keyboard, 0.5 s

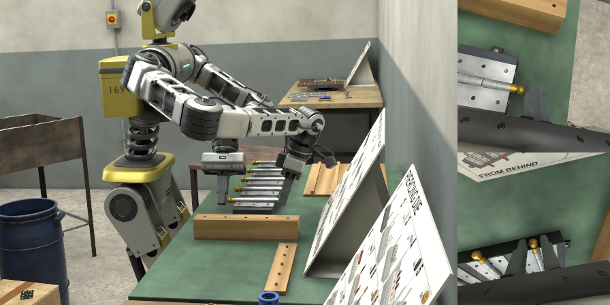R 113 465 1523, -32 94 6, -20 0 -98, 24. L -41 470 1555, -10 85 -51, -98 0 20, 0. Base. Camera 511, -1 22 98, 100 5 0

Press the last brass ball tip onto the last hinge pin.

R> a1 L> a1 w1
